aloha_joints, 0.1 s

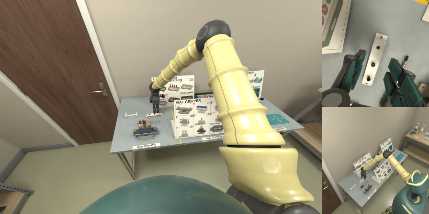R joints 119 12 22 90 -43 -39 133, 812 -147 79, 1 0 -100, -99 11 -1, 48. Torso joints 777. Camera 131 -21 751, 71 -18 -68, -24 -97 0
[2.078, 0.215, 0.392, 1.579, -0.748, -0.684, 2.320, 0.43, 0.777]

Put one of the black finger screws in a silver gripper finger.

[2.063, 0.211, 0.389, 1.569, -0.747, -0.676, 2.317, 0.21, 0.777]
